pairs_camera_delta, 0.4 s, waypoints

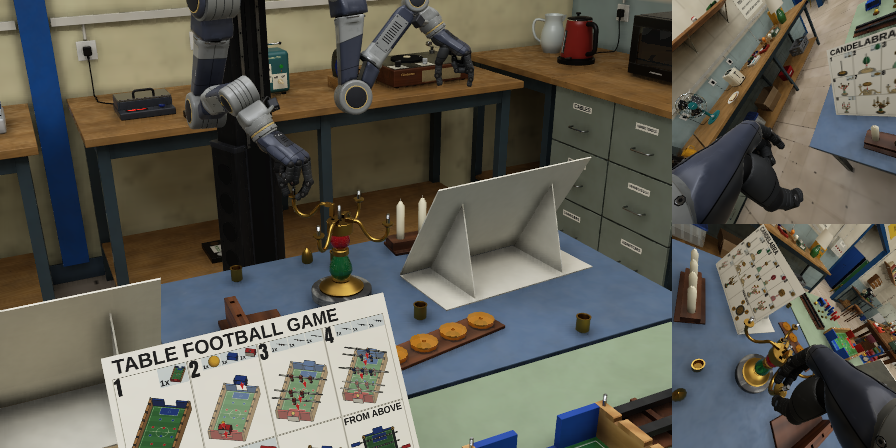R -92 -70 1647, 1 93 37, 92 13 -37, 15, tips 15 31 124, 24 60 125, 6 62 126, -10 43 56, -22 42 51. L 321 -386 2036, 3 92 38, -96 -8 28, 43, tips 15 -7 124, 15 -87 126, 6 -44 74, -10 -40 66, -21 -39 60. Base. Camera 811, -3 -92 -39

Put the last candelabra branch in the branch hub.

R: position x=+2 y=+3 z=+5 rotation rx=+0.1 ry=+0.5 rz=+0.2 grip=-14 thumb thumb_x=+3 thumb_y=+24 thumb_z=-9 index index_x=-3 index_y=-13 index_z=-5 middle middle_x=-1 middle_y=-14 middle_z=-7 ring ring_x=+0 ring_y=+0 ring_z=+0 little little_x=+1 little_y=-1 little_z=+1 | L: position x=+0 y=+0 z=+0 rotation rx=-0.1 ry=+0.0 rz=+0.0 thumb thumb_x=+0 thumb_y=+0 thumb_z=+0 index index_x=+0 index_y=+0 index_z=+0 middle middle_x=+0 middle_y=+0 middle_z=+0 ring ring_x=+0 ring_y=+0 ring_z=+0 little little_x=+0 little_y=+0 little_z=+0 | base forward=+0 left=+0 turn_left=+0.0
